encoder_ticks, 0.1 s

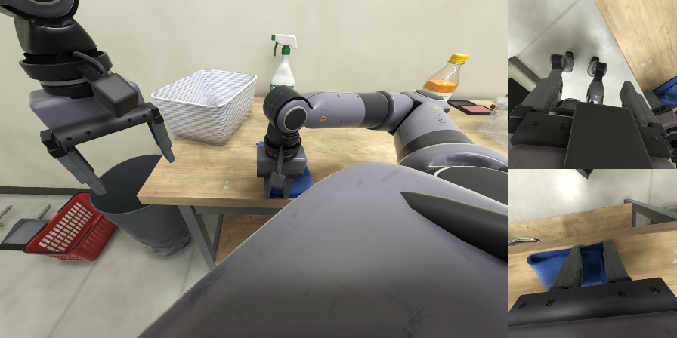R joints 73 74 -66 140 -87 100 -71, 284 -287 18, 0 -2 -100, 69 72 -2, 34. L joints 113 -4 -86 72 -69 99 -102, 399 -60 162, 0 0 -100, 0 -100 0, 94. Torso joints 302. Camera 119 -56 352, 53 -50 -68, -68 -73 0
2883,2892,1297,3641,1055,3182,1239,34,3333,2008,1066,2868,1267,3172,888,94,302

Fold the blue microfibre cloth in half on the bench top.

2910,2877,1318,3629,1091,3207,1255,34,3334,2008,1066,2868,1267,3172,888,94,302
